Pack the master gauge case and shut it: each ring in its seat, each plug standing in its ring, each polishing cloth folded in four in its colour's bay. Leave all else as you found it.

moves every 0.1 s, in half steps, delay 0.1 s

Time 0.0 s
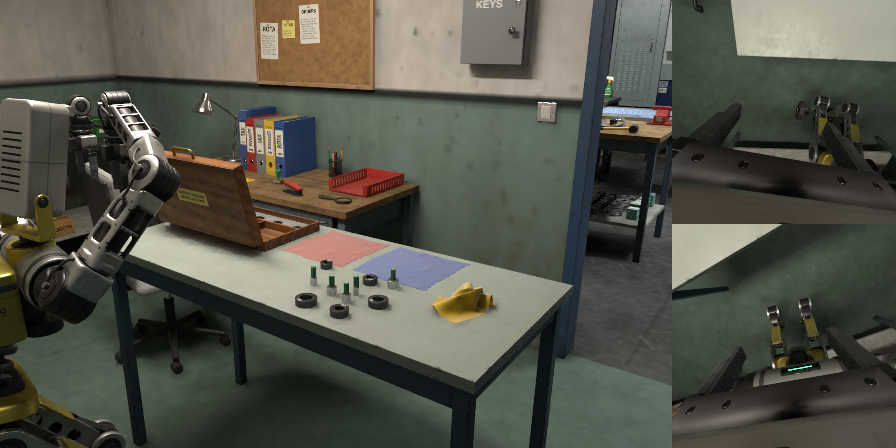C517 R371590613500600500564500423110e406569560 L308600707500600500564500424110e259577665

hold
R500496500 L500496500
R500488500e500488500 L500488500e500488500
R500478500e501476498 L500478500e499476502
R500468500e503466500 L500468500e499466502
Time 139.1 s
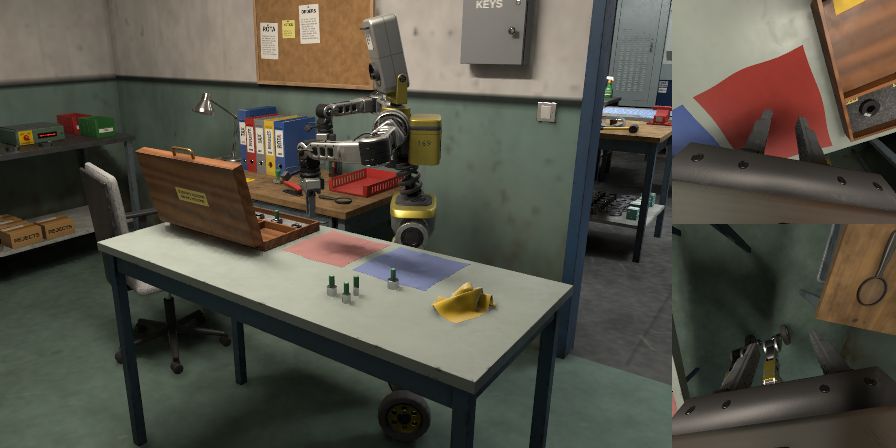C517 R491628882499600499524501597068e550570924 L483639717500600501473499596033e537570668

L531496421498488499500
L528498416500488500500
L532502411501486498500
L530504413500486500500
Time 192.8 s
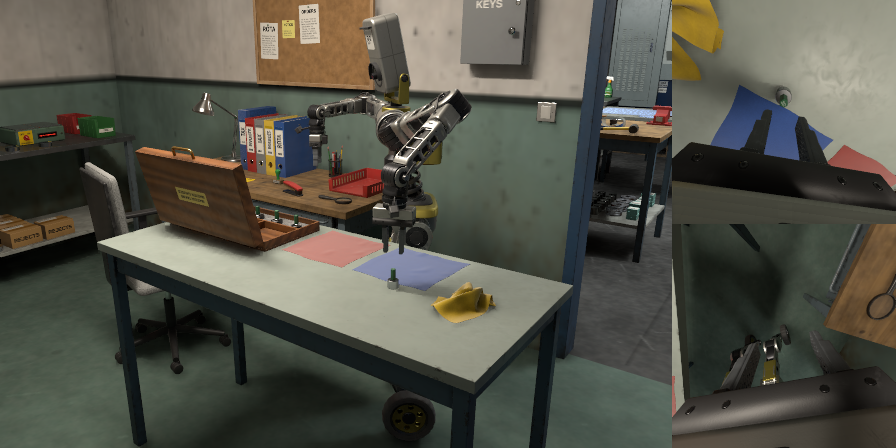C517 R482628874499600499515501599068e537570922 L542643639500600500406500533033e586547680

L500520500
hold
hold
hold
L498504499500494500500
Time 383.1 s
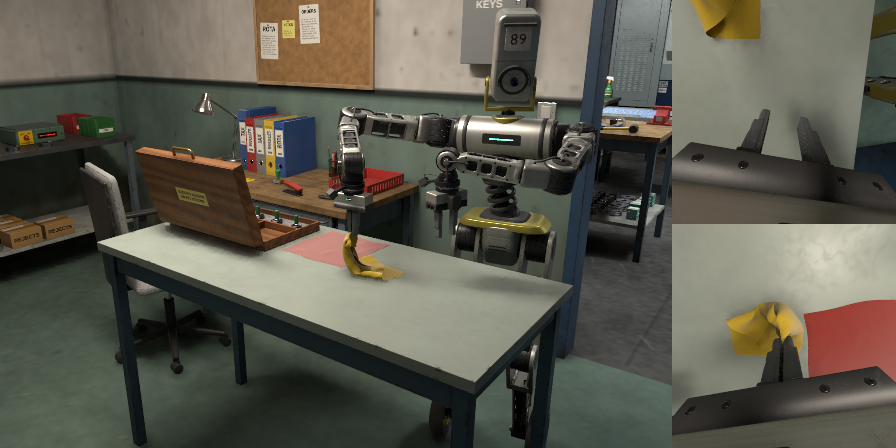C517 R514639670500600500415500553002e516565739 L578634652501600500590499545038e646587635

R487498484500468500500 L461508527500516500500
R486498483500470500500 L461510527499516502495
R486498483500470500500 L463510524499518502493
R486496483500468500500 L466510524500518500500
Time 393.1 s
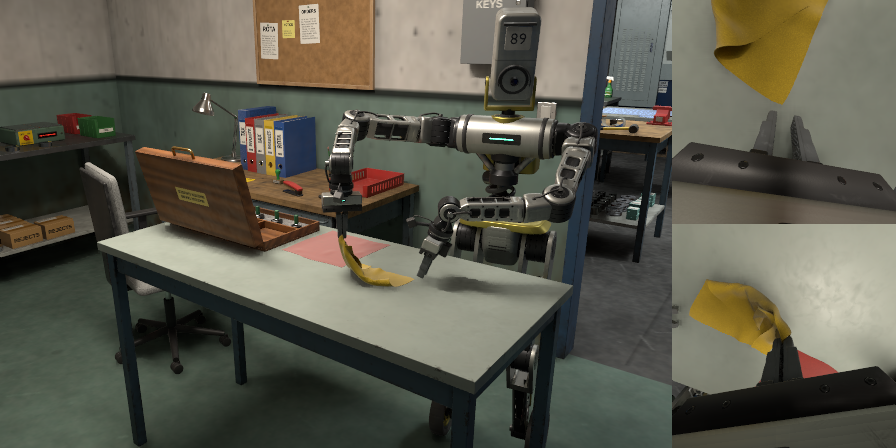C517 R506637660500600500401500488002e518566729 L564663651472595513540499592021e651607638

L506498502497476485500
L503500503497476485507
L503502503498476487500
L505504504498476487503
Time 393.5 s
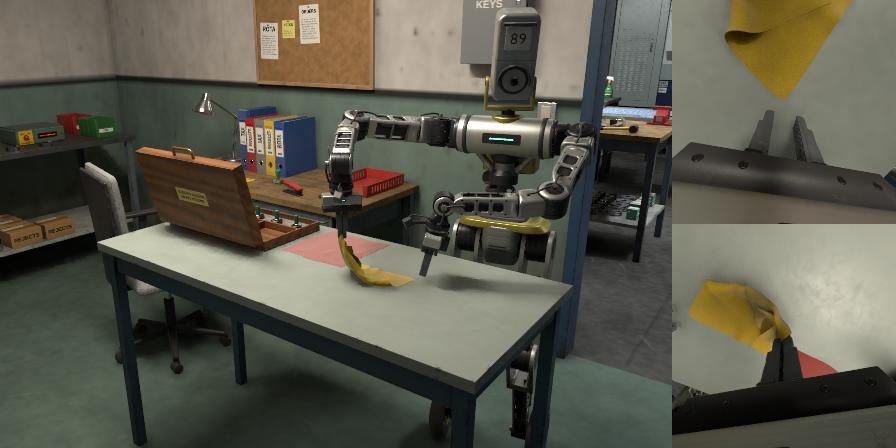C517 R506637660500600500401500488002e518566729 L565663652480598507522498598028e647605640

L506504502497476485500
L505504504497474485504
L505504504499474486500
L505502504498476487500
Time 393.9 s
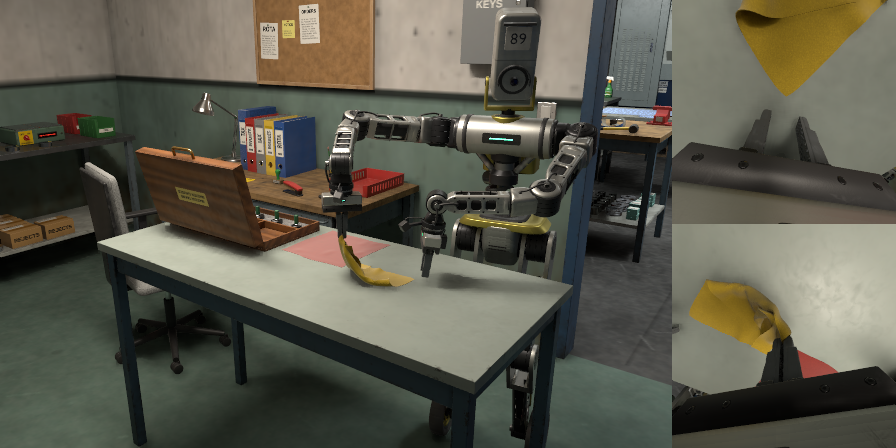C517 R506637660500600500401500488002e518566729 L566664653490599502503498600035e643604643

L504502501498480487500
L504502501499482489503
L503502503499484492500
L502502501500488494500
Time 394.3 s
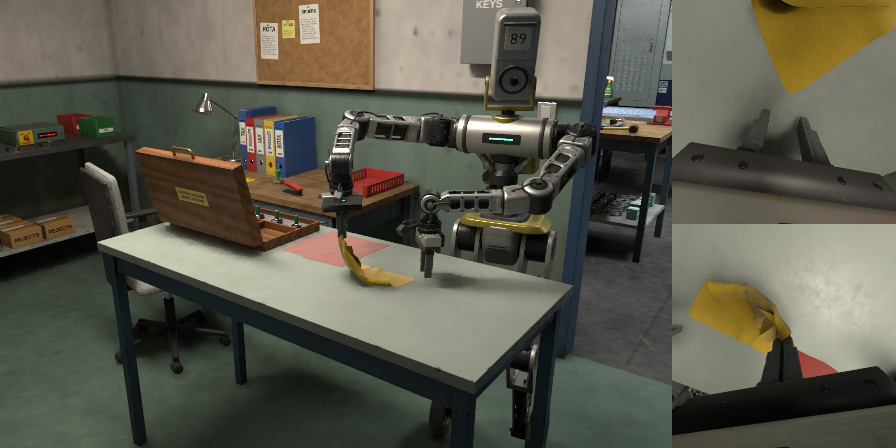C517 R506637660500600500401500488002e518566729 L567664653499600500487499599038e639604646

hold
hold
hold
L492498501499502504500
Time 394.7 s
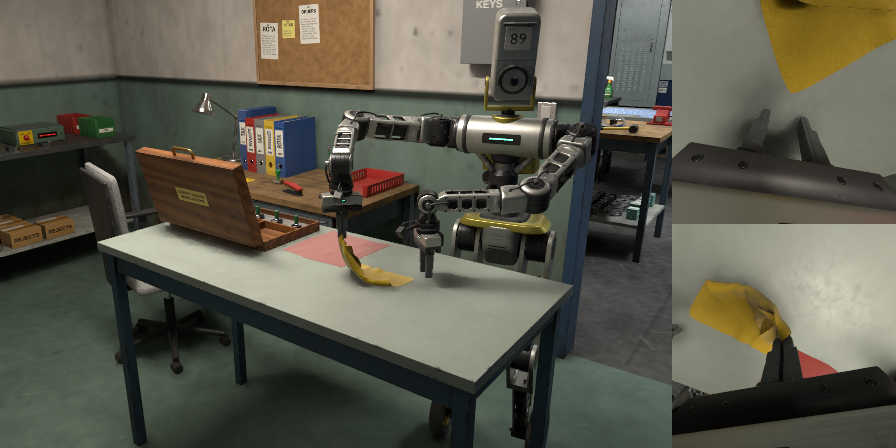C517 R506637660500600500401500488002e518566729 L567664653501600500483500599038e639604647

L480494501496502510494
L469490499497504516500
L462490499497504519489
L457494497497504521500
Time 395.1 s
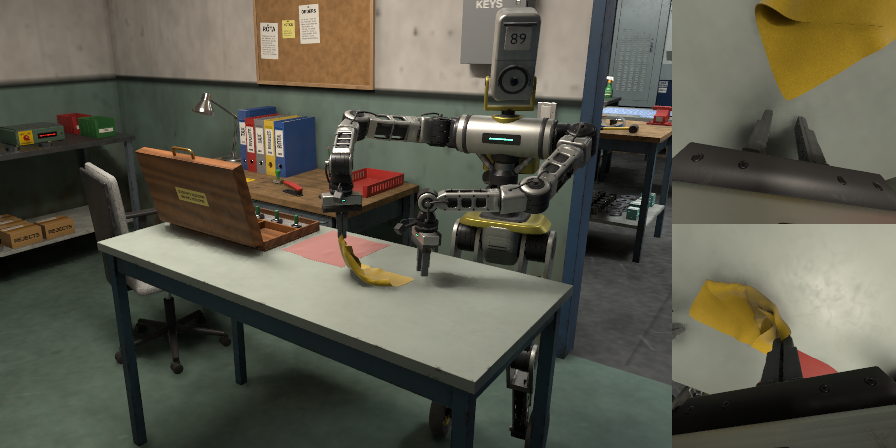C517 R506637660500600500401500488002e518566729 L563663653494600499485500599032e638603647

L456500496497504521497e496496502
L458508493499504520500
L463514494497502519500
L473516498498502514500
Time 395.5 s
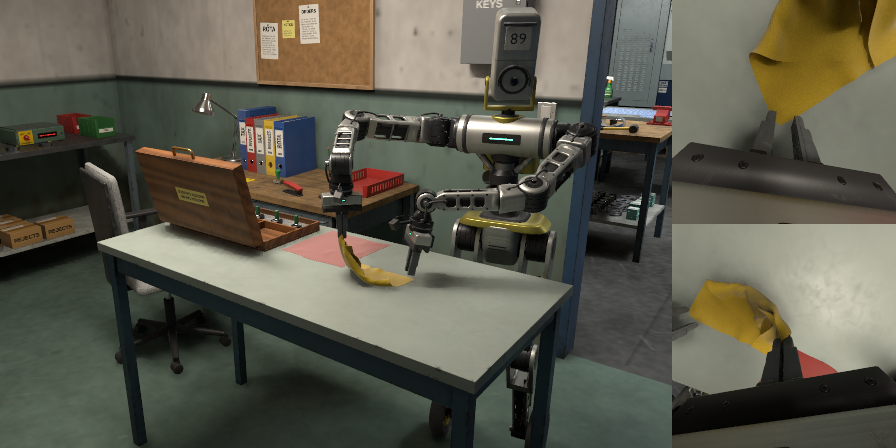C517 R506637660500600500401500488002e518566729 L553663652477597497488500599022e637604648

L483512498498502509500
L493506499499500504500
hold
hold
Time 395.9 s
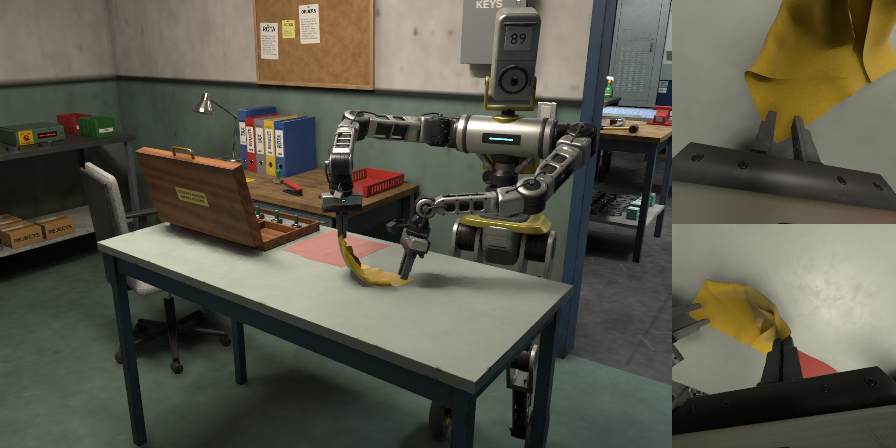C517 R506637660500600500401500488002e518566729 L550665652471596496489501599022e637605649

hold
L500502500
L498504499
L498504499
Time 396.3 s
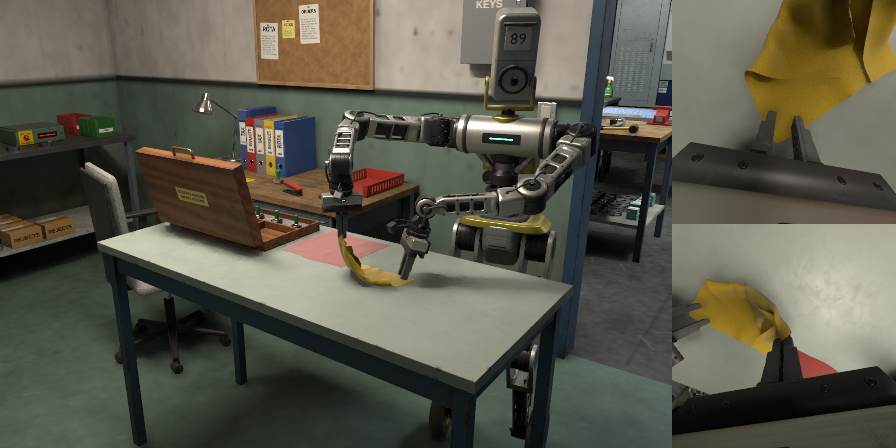C517 R506637660500600500401500488002e518566729 L550666652471596496489501599022e637605649

L500504500
L500504500
L498504499
hold
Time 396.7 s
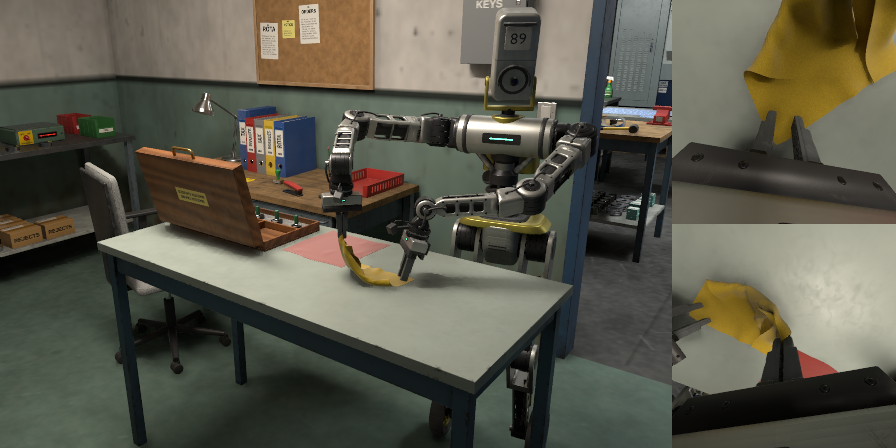C517 R506637660500600500401500488002e518566729 L549667652471596496489501599022e637605649

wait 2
R500502500 L500502500
R500504500 L500504500
R500504500
R501504498
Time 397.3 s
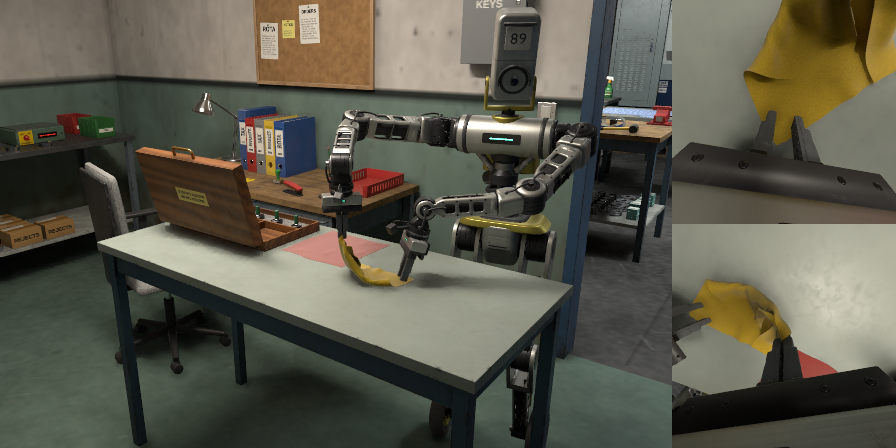C517 R506638660500600500401500488002e518566729 L549667652471596496489501599022e637605650

R507504495 L508504497
R515502492 L519504493
R525502490 L529506488
R530502486 L535508488
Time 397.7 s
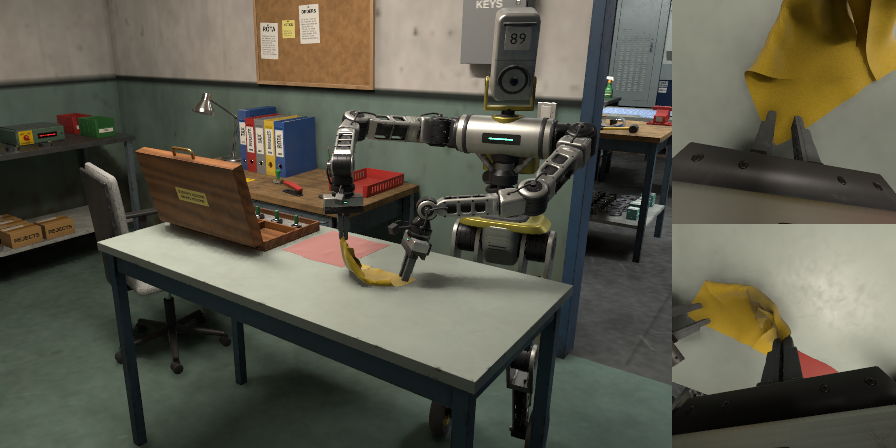C517 R509638659500600500401500489002e518566728 L552667651471596496489501599023e640606647

R532500485 L540512487
R534500485 L541514486
R534500485 L546514484
R536502483 L546516484
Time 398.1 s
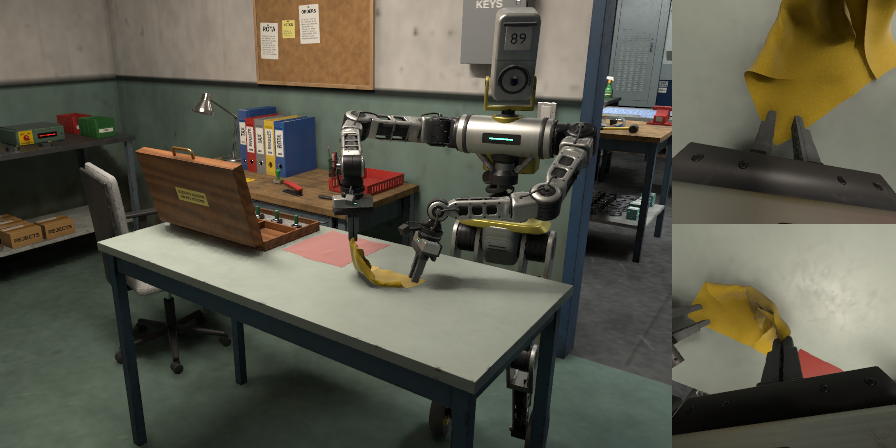C517 R516638656500600500401500489002e519566725 L559667648470595496489500599023e648608641

R536502483 L546518484
R534500482 L547518482
R536500483 L548520484
R534502485 L548520484
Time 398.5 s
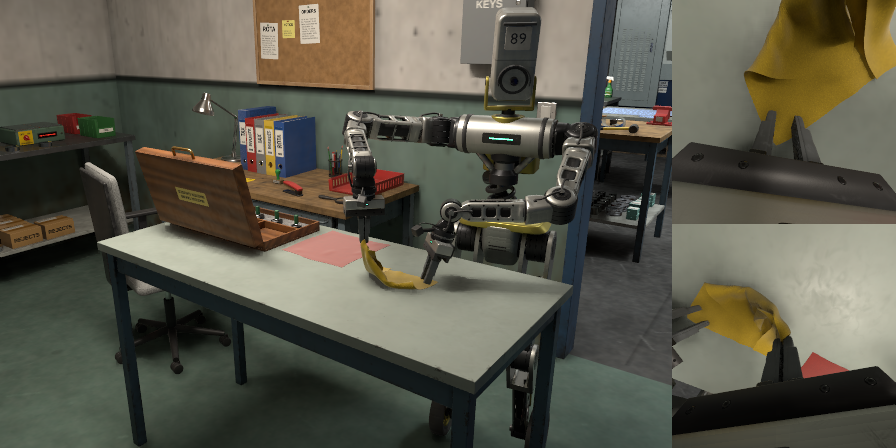C517 R524638652500600500401500488002e520566721 L568667645469595496489500599023e657609637

R533502483 L548520484
R534502482 L548520484
R536500483 L551522483
R536500483 L551522483
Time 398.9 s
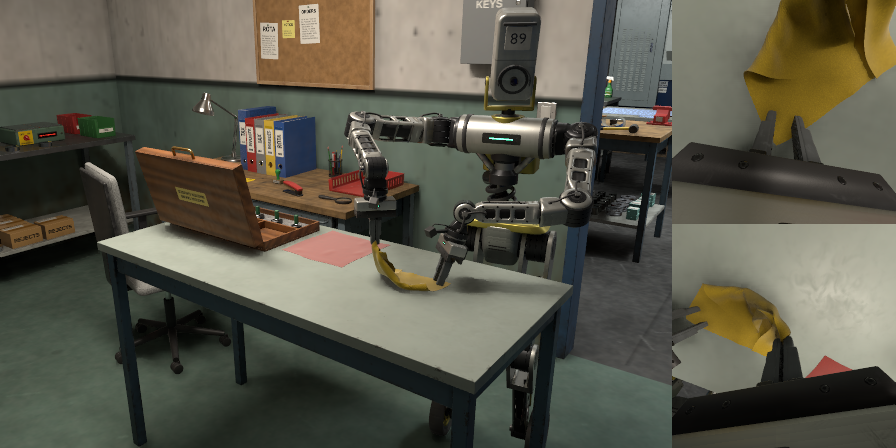C517 R532639649500600500401500488002e522566717 L576667642469595496489500599023e666610633

R533500483 L551522483
R534502482 L550522485
R534502482 L550522485
R534500482 L551522483
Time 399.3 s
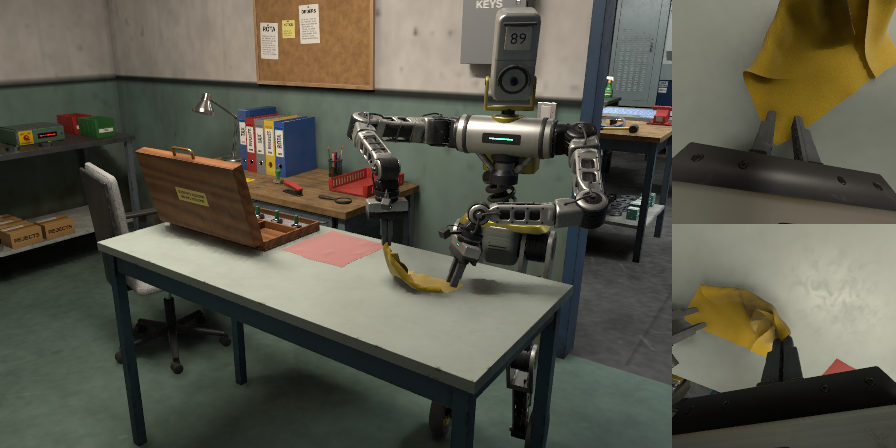C517 R539639645500600500401500488002e524566713 L585667639469595496489500599023e675610631

R533500483 L551522483
R533502483 L550522485
R532502485 L547522488
R527502487 L543522490
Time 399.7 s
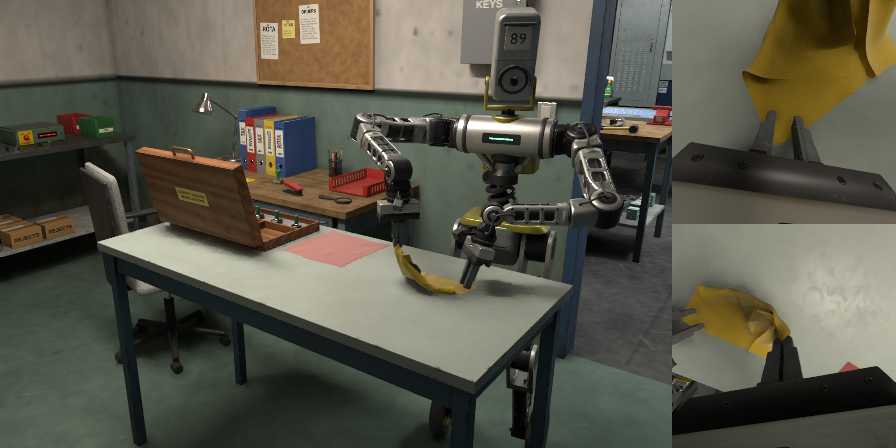C517 R547639642500600500401500488002e527566708 L594667636469595496489501599023e684609630

R522502490 L535522490
R515502492 L528520492
L521520494
R501502496
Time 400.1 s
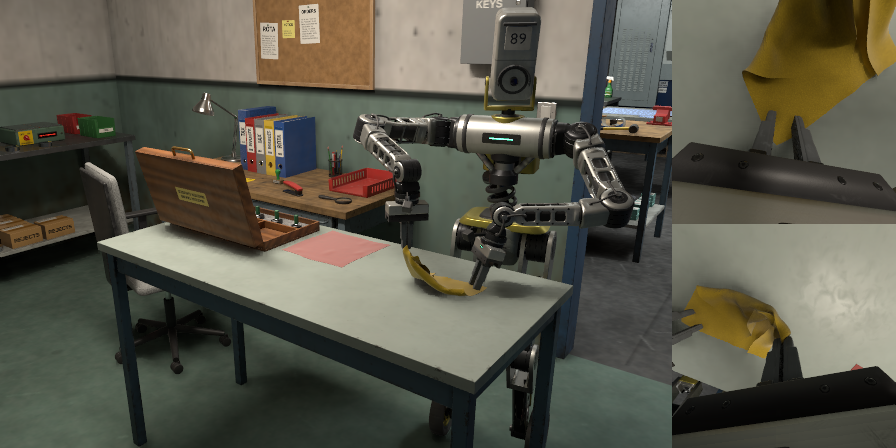C517 R551639640500600500401500488002e528567706 L599667635469595496489500599023e688609629

hold
L508520499
hold
L501500498500500500500
L506500500500498497500
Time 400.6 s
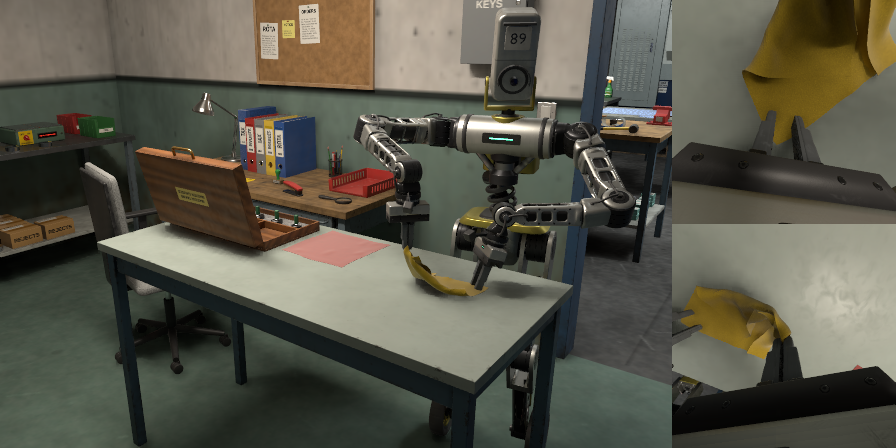C517 R551639640500600500401500488002e528567706 L600667635469595496489500599023e688609629

R500500500 L506496502501496496500
L505480504501494496500
L500468503501492496504
L488472508501488496500
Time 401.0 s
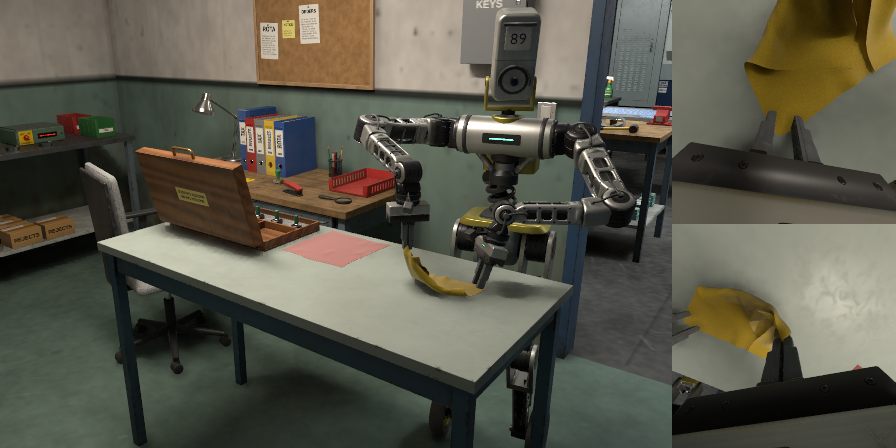C517 R551639640500600500401500488002e528567706 L601664635472596496485500599022e687607629

L475482513500486497500
L466492515500486497500
L463498516501484498500
L463502516501484498500
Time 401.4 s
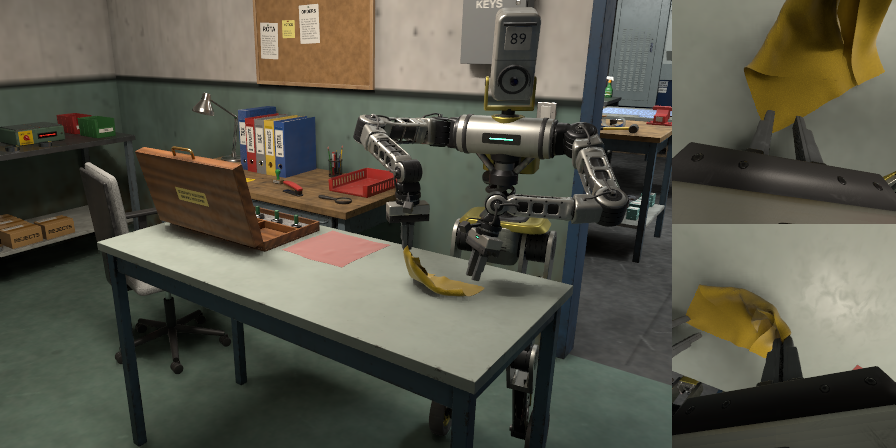C517 R551639640500600500401500488002e528567706 L595660638475597493475500597026e679608629

L463504516500486497505
L463506516501486496500
L464504514500484497500
L468502512500486497500
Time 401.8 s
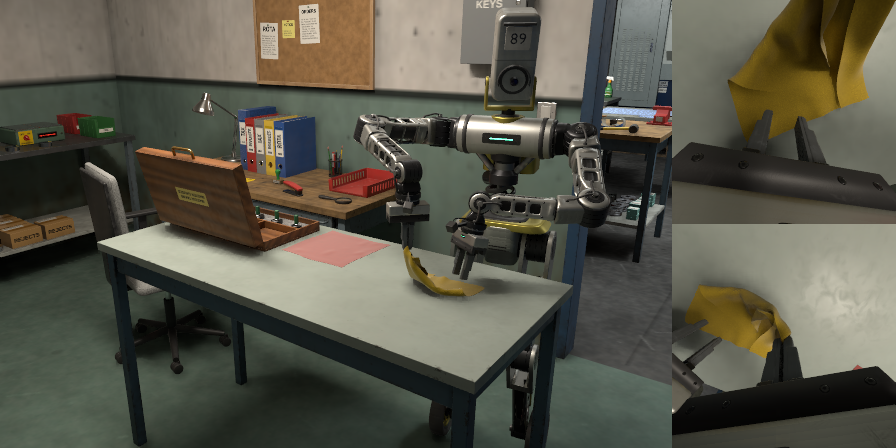C517 R551639640500600500401500488002e528567706 L587661641478597491464500593031e668609632

L474500509501490498503
L481500507500492500500
L488500505500494500500
hold
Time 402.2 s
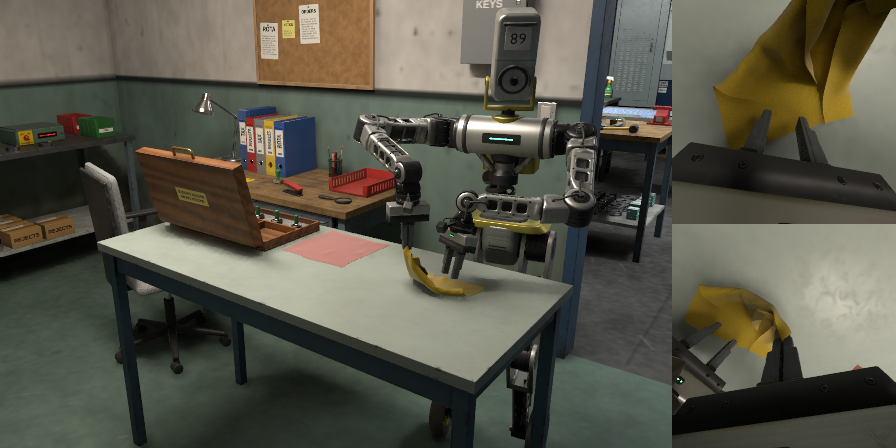C517 R551639640500600500401500488002e528567706 L581661643480597490456500590034e663610634

hold
hold
L493502499499500502500
L486504498497500503500
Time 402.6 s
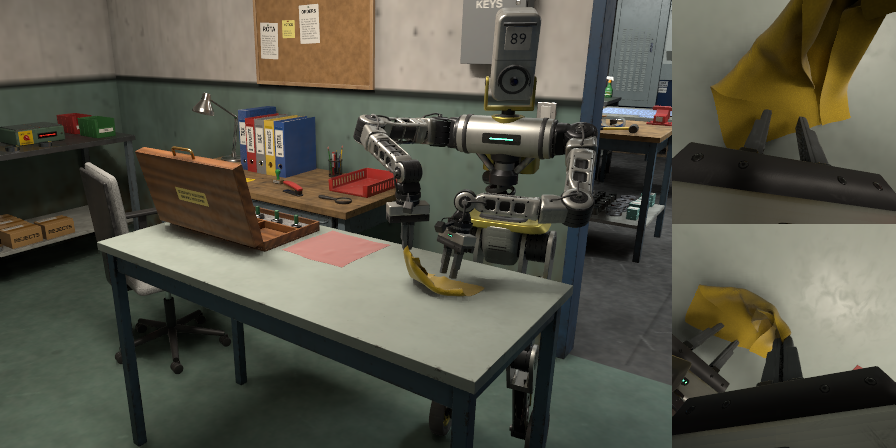C517 R551639640500600500401500488002e528567706 L581661643480597490456500590034e663610634

L481506497498500506500
L481506497498502506500
L484512497499502504500
L487518497
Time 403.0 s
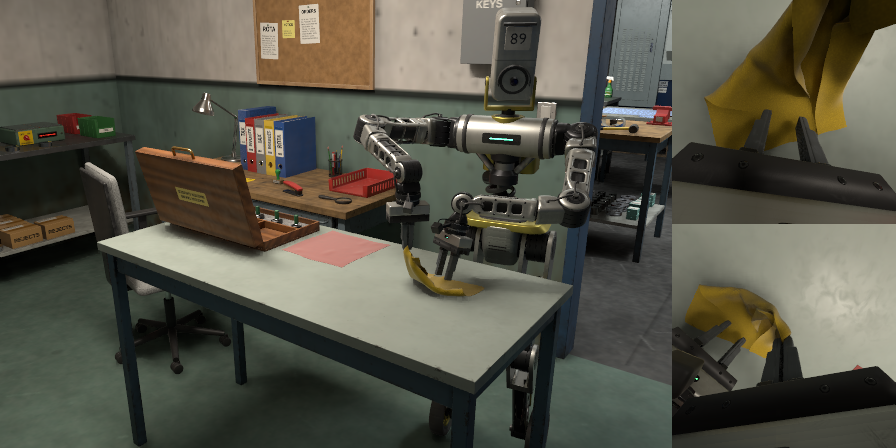C517 R551639640500600500401500488002e528567706 L577663642476596488456500590034e661610636

L491516498499500502500
L496508499
hold
L500502500
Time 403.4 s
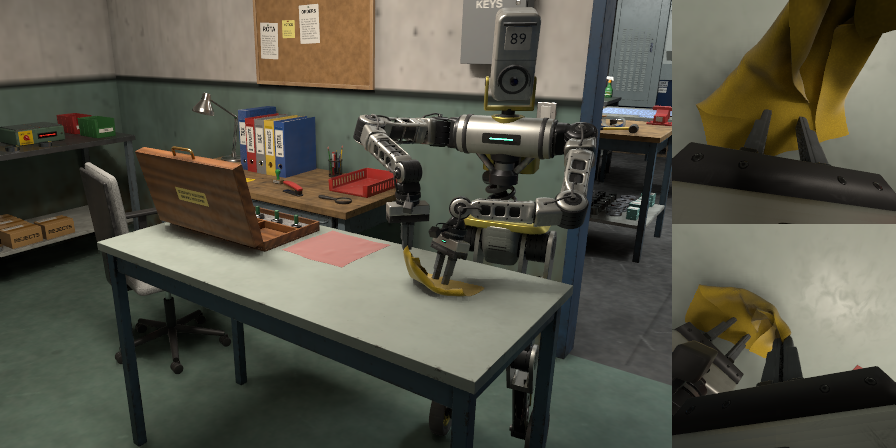C517 R551639640500600500401500488002e528567706 L575665642476596488456500590034e660611636

hold
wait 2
L500502500
L500506500
L500506500
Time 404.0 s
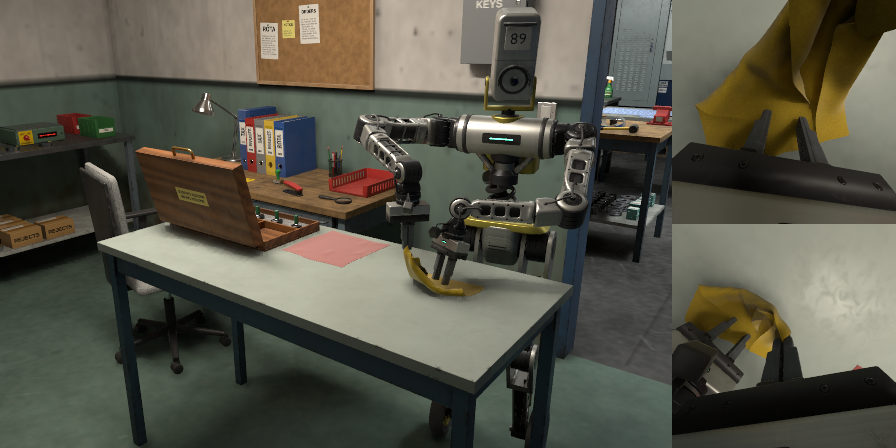C517 R551639640500600500401500488002e528567706 L576666642475596488456500590034e660611636

L500506500
L500508500
L500508500
hold
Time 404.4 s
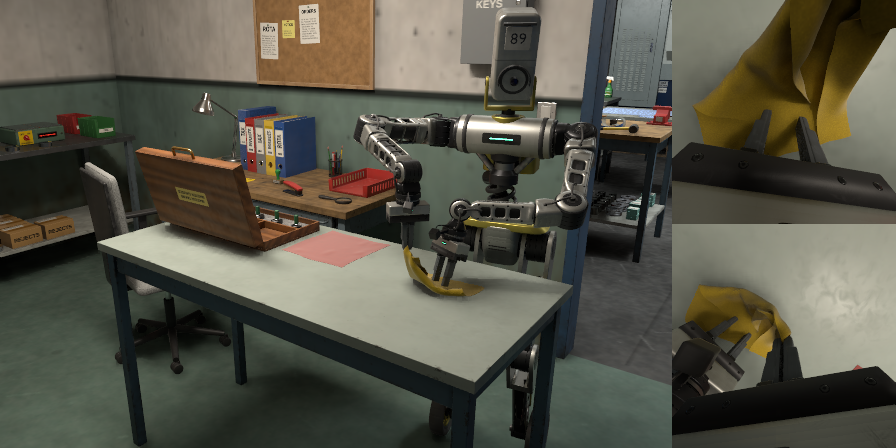C517 R551639640500600500401500488002e528567706 L575667642475596488457500590034e660612637

hold
hold
L500508500500500500494
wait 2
L501506498
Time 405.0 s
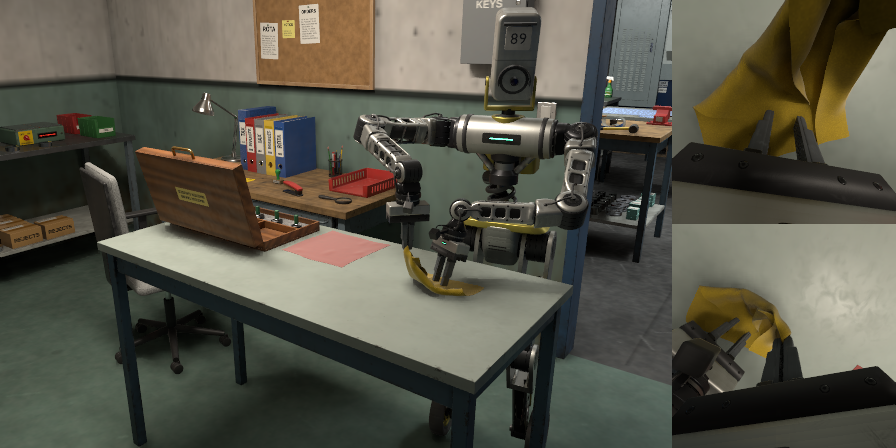C517 R551639640500600500401500488002e528567706 L575667642475596488457500590029e660612637

L501506498501500498494
hold
hold
hold
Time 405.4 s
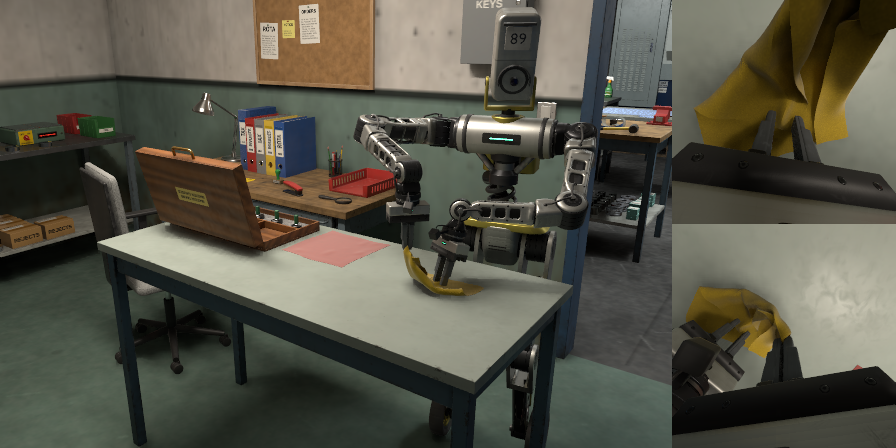C517 R551639640500600500401500488002e528567706 L575667642475596488457500590023e660612637

L501506498498498499493
hold
L501506498500500500500
hold
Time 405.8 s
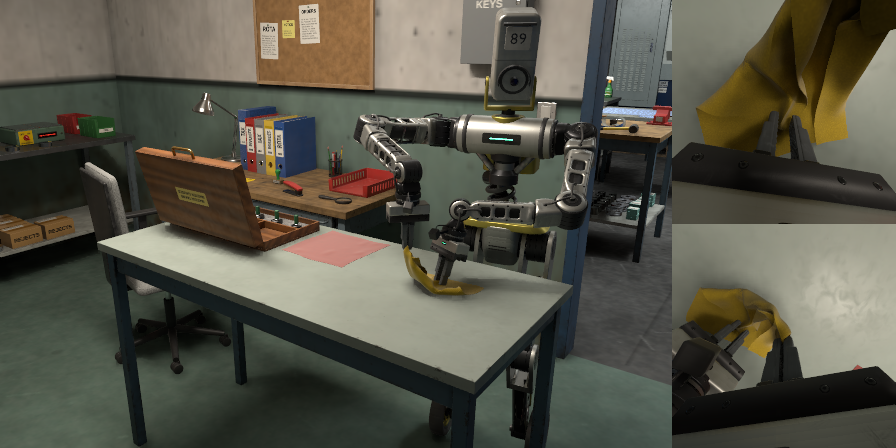C517 R551639640500600500401500488002e528567706 L575667642475596488457500590017e660612637

L501506498500500500494
hold
hold
hold
L501506498500500500497
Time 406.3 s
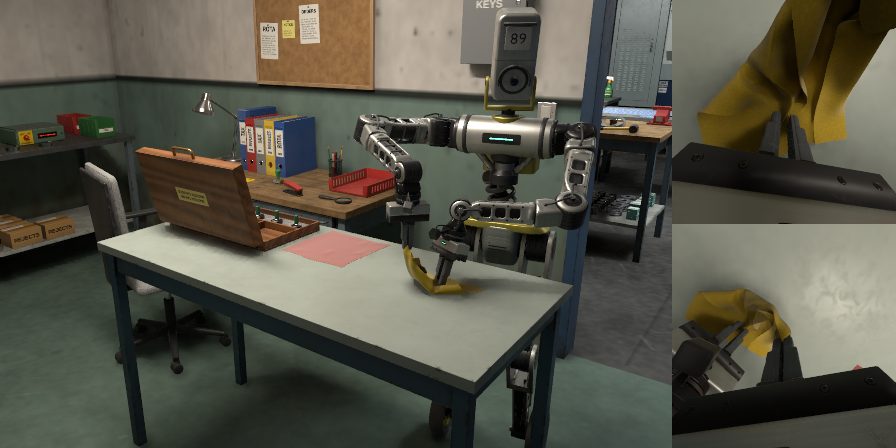C517 R551639640500600500401500488002e528567706 L575667642475596488457500590011e660612637

L501506498501500498504
hold
hold
L503506500498500499490
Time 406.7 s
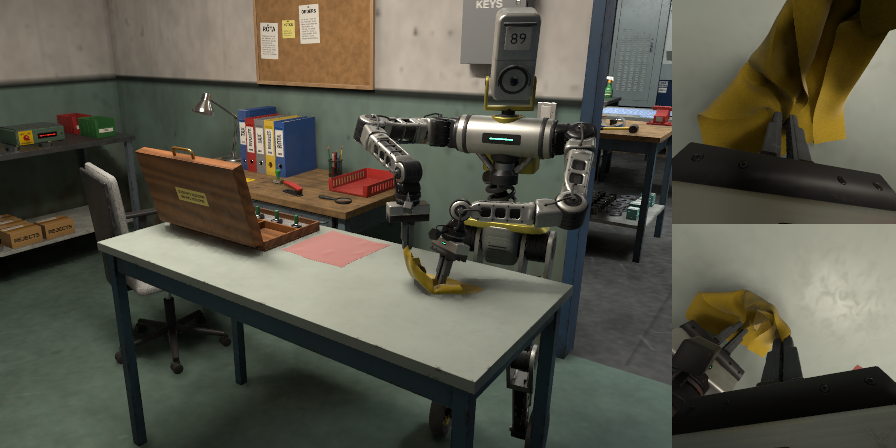C517 R551639640500600500401500488002e528567706 L575667642475596489457500590008e660612637

hold
hold
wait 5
L503496500
L504490501
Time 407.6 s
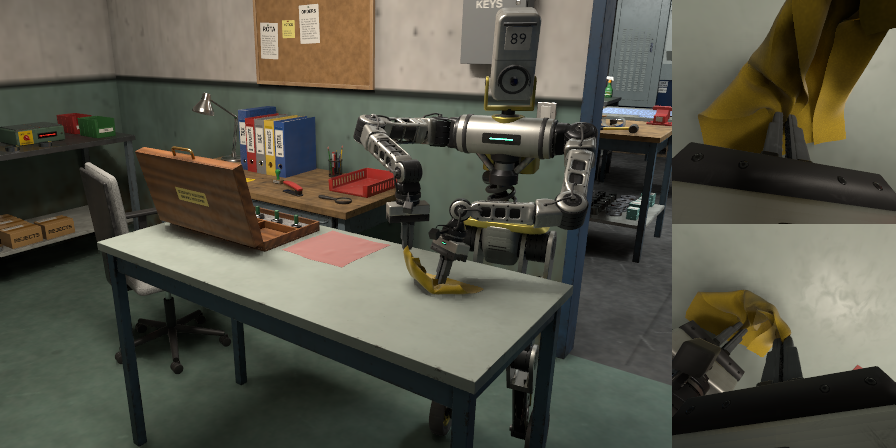C517 R551639640500600500401500488002e528567706 L576666642475596488457500590006e660612637

L507480501
L509472502
L508468499
L508470499
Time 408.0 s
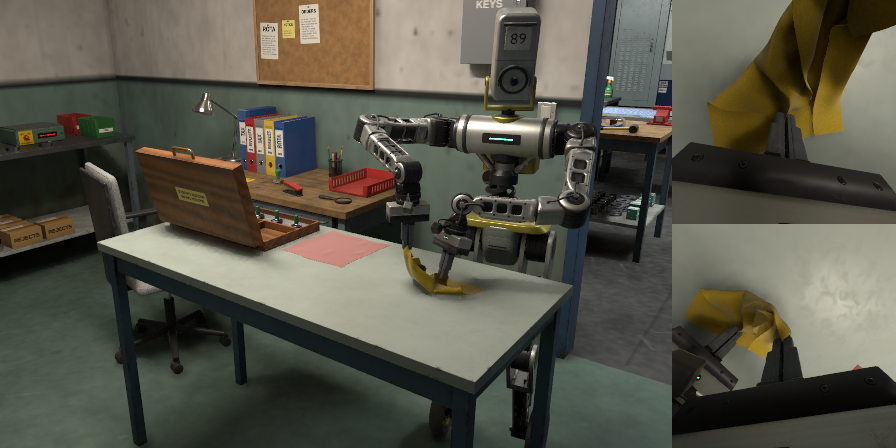C517 R551639640500600500401500488002e528567706 L577661642475596488457500590002e662610635

L507478501
L504488501
L502494501
hold
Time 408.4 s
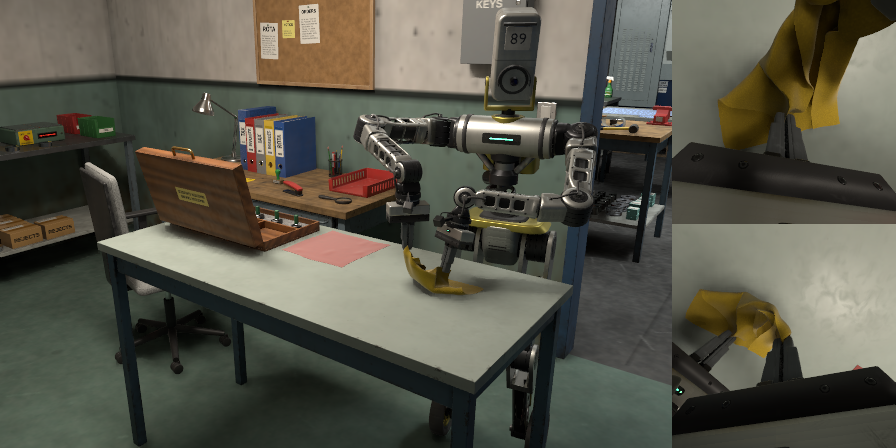C517 R551639640500600500401500488002e528567706 L578657642475596488457500590002e662609634

hold
hold
R501490508 L505490497501506498500
R501478517500498500500 L512478495500512497500
R502470525500496500500 L517466493501518496500
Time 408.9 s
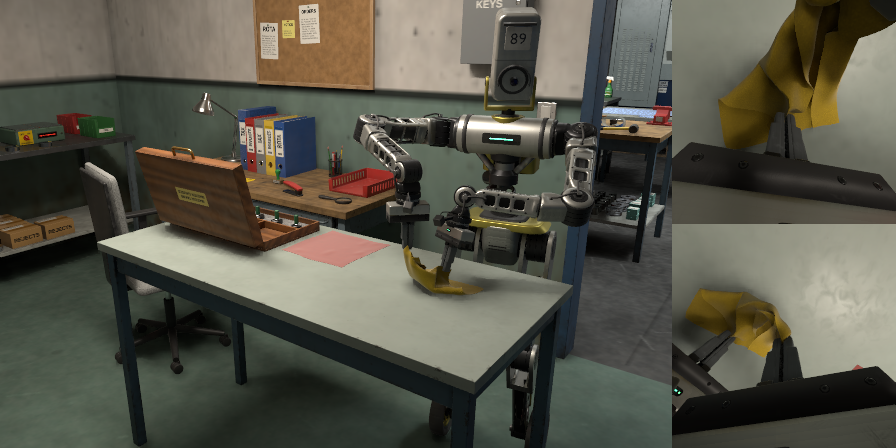C517 R551639640500600500401500488002e528566707 L579657642476596489458500591002e663608634

R501466530 L521460491502522494500
R501462530500496500500 L523454488501524493500
R504460530 L525452487501524493500
R507460532503496500500 L525452490501526493500
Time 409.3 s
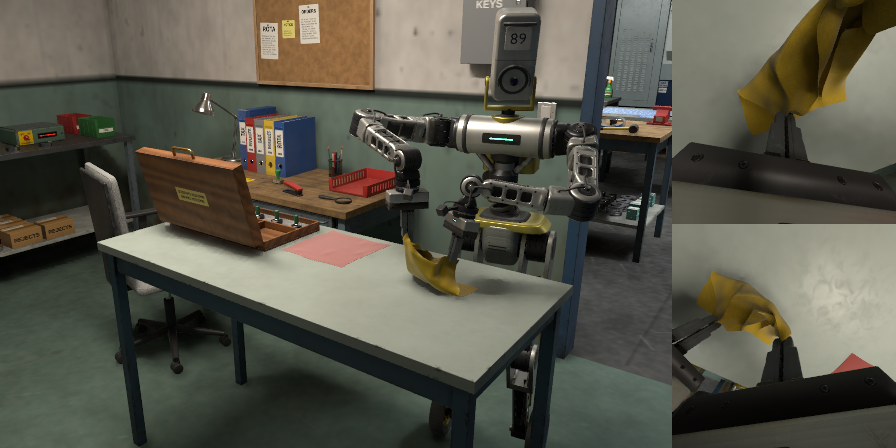C517 R551630647500600499401500485002e524562714 L584647640478597493475501597002e666602629

R510464535503496500500 L526454491502526491500
R511464536500494500500 L524454494501526493500
R513464537500494500500e492476530 L525454498501526493500
R519466540500496500500 L527454502501526493500
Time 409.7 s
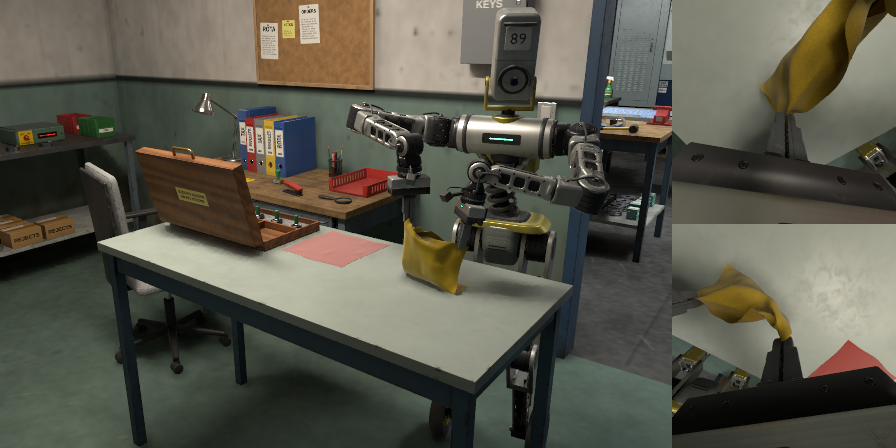C517 R554622655500600500402500482002e522557720 L589636638483598498495501600002e669596626

R521470540500496500500 L527454505501524493500
R523472538501494498500 L531456511501526493500
R521474537501494498500 L532456515500526494500e512468489
R523472538502494501500 L532458517498524493500e513458488
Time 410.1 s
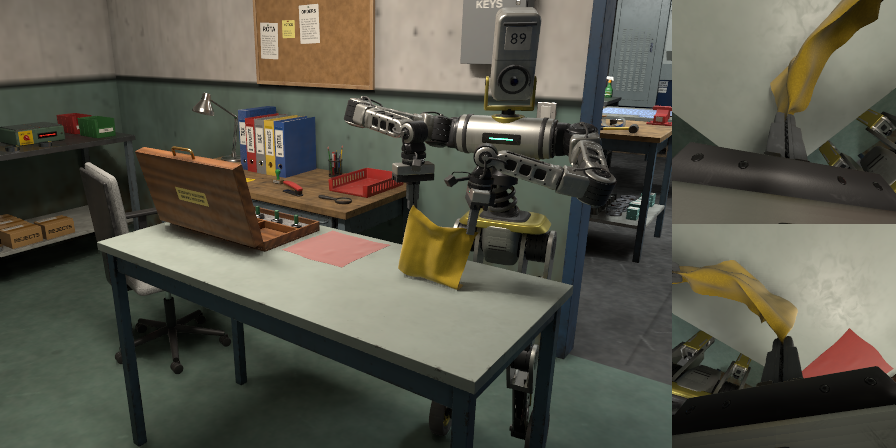C517 R558615664500600500402500478002e521555726 L596626640488599501515500599002e671590624

R523470538502494501500 L533460520498524493500e515452489
R523472538501494498500 L533460523498526493500e516450490
R524474537501494498500 L531462522500524494500e517452493
R524476537500494500500 L531462522500524494500e515448495
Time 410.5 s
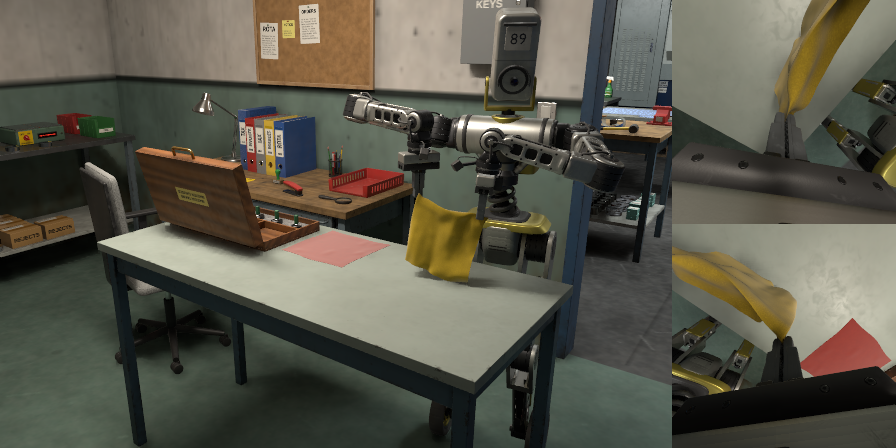C517 R563609672500600500403500474002e520552730 L603617645492600501533501594002e674579622

R525474535500494500500e501494511 L531462522497524495500e514448496
R527474536501494498500e503490515 L531462522497524495500e511458499
R524474534500494500500 L531460522500524494500e509458502
R521478531 L531464519500520494500e514458502
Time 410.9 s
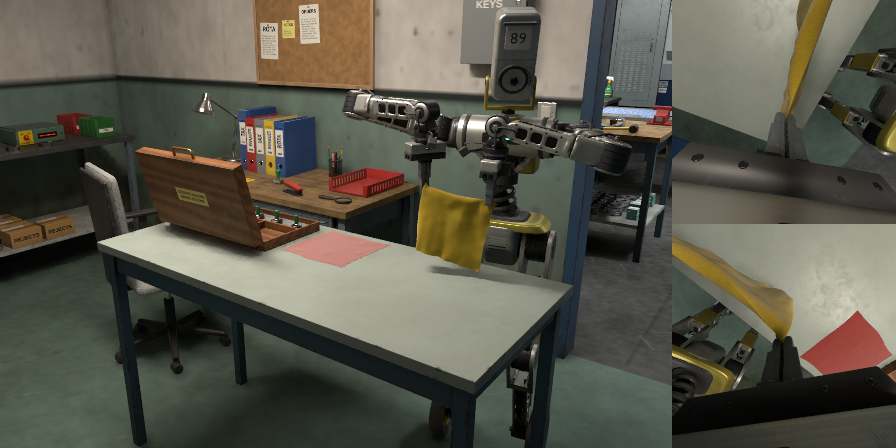C517 R568604679500600500405500470002e520550733 L609610649496600501548502588002e677571622

R518482531502496501500 L527470515498518496500e511466502
R515486526 L521476513498514496500e509474502
R510490519501498498500 L516482509500510497500e507478504
R504494511 L510492504500506497500e506486502
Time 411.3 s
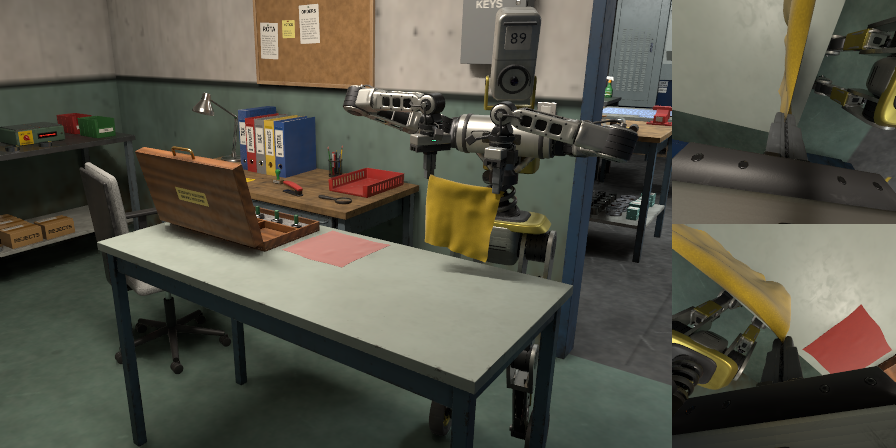C517 R573599686500600500406500467002e521547736 L615602653499600500561501580002e680562623

hold
L501500498
hold
hold
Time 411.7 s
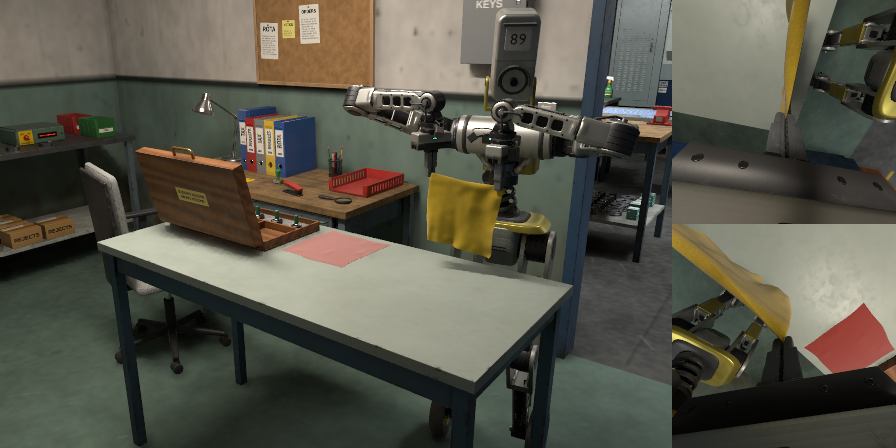C517 R573599687501600500406501467002e521547737 L616601654500600500562500578002e680562623

hold
hold
hold
hold
